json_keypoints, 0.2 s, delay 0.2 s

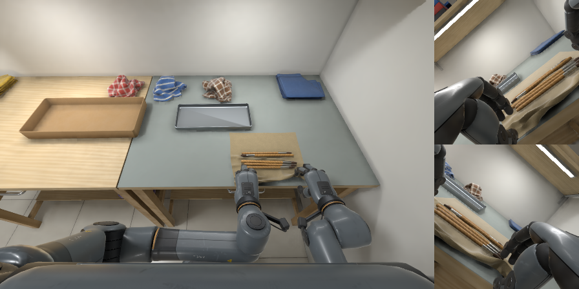R 391 -287 39, 46 0 -89, 89 0 46, 31, tips 17 23 123, 26 70 124, 6 70 124, -13 40 67. L 390 -100 37, 46 0 -89, -89 0 -46, 22, tips 17 -29 123, 25 -68 125, 6 -68 124, -13 -40 66. Base. Head 0 54. Camera 122 0 629, 58 0 -81, 0 -100 0
{"right": {"points": [336.3, -287.1, 145.8, 368.3, -287.2, 27.4, 413.5, -287.2, 50.5], "thumb": [16.9, 22.8, 123.3], "index": [25.7, 70.4, 124.5], "middle": [5.6, 69.9, 124.5], "ring": [-13.1, 40.5, 66.6]}, "left": {"points": [334.5, -100.5, 143.7, 370.9, -100.4, 27.4, 408.6, -100.4, 47.0], "thumb": [16.7, -28.8, 122.7], "index": [25.4, -68.0, 124.6], "middle": [5.6, -67.6, 123.9], "ring": [-13.1, -40.4, 66.2]}, "base": [0.0, 0.0, 0.000], "head": [0.000, 0.949]}

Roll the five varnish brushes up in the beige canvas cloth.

{"right": {"points": [329.1, -286.3, 141.4, 367.2, -286.3, 24.8, 411.3, -286.4, 50.4], "thumb": [16.8, 23.2, 123.0], "index": [25.9, 70.5, 124.5], "middle": [5.6, 70.4, 124.5], "ring": [-13.5, 40.2, 66.3]}, "left": {"points": [328.0, -99.8, 140.0, 368.4, -99.7, 24.8, 407.4, -99.7, 47.2], "thumb": [16.9, -25.7, 123.6], "index": [25.4, -66.9, 124.6], "middle": [5.6, -67.7, 124.9], "ring": [-13.1, -40.4, 67.3]}}
